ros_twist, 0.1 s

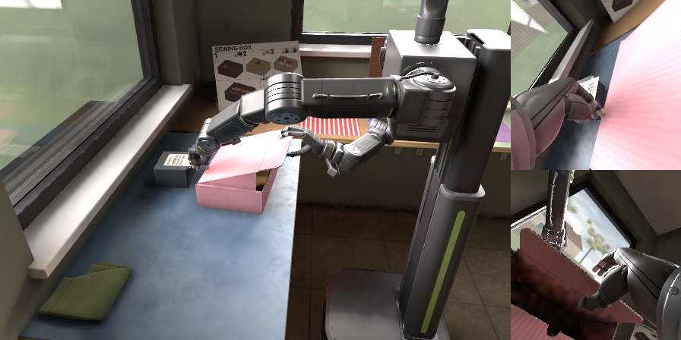R 401 -6 167, 95 -3 -31, 31 -1 95, 51, tips 13 5 105, 18 68 105, 4 69 105, -11 71 102, -23 69 93. L 648 45 93, 5 -7 -100, -63 78 -9, 0, tips 11 -55 96, 17 -34 102, 3 -39 102, -10 -42 102, -23 -44 91. Base. Camera 295 1093 753, 15 -84 -52, -98 -17 -1

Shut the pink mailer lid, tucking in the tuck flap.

right_twist: {linear: {x: 0.000, y: 0.000, z: 0.000}, angular: {x: 0.00, y: 0.00, z: 0.00}}
right_gripper: {position: 0.043}
right_thumb: {thumb_x: 0.000, thumb_y: 0.000, thumb_z: 0.000}
right_index: {index_x: 0.000, index_y: -0.015, index_z: 0.000}
right_middle: {middle_x: 0.000, middle_y: -0.015, middle_z: 0.000}
right_ring: {ring_x: 0.000, ring_y: -0.016, ring_z: 0.000}
right_little: {little_x: 0.001, little_y: -0.014, little_z: 0.002}
left_twist: {linear: {x: 0.000, y: 0.000, z: 0.000}, angular: {x: 0.00, y: 0.00, z: 0.00}}
left_gripper: {position: 0.000}
left_thumb: {thumb_x: 0.000, thumb_y: 0.000, thumb_z: 0.000}
left_index: {index_x: 0.000, index_y: 0.000, index_z: 0.000}
left_middle: {middle_x: 0.000, middle_y: 0.000, middle_z: 0.000}
left_ring: {ring_x: 0.000, ring_y: 0.000, ring_z: 0.000}
left_little: {little_x: 0.000, little_y: 0.000, little_z: 0.000}
cmd_vel: {linear: {x: 0.000, y: 0.000}, angular: {z: 0.00}}
